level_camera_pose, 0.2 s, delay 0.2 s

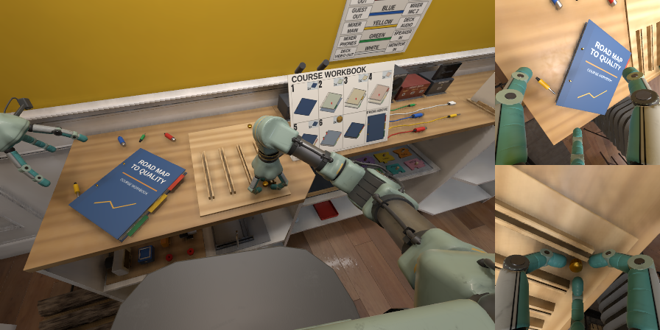R 60 579 409, 0 100 0, 22 0 -97, 36, tips 0 -26 132, 23 13 132, -22 13 132. L -523 420 400, 38 91 17, 81 -42 41, 142, tips 0 82 147, 71 -41 147, -71 -41 147. Base. Head -9 49. Camera 586, 0 75 66, 100 0 0
R515645352500600500522500403036t500500500i500500500m500500500 L369605350538591517581458541142t500500500i500500500m500500500 B500500500 E500500

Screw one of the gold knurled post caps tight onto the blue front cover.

R515645352500600500522500403015t500508500i493496500m507496500
